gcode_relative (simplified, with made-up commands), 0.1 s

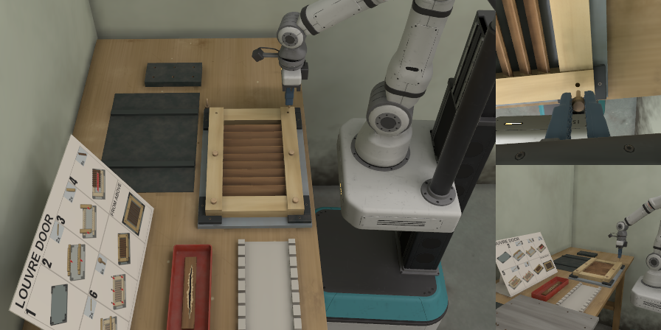R 324 -58 86, -1 0 -100, 6 -100 0, 13. Base. Camera 374 1135 1175, 3 -66 -75, -100 -5 0

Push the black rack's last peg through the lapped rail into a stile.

G91 G1 X0.0 Y0.3 Z-0.9 A0.0 B0.0 C0.0 S0.4
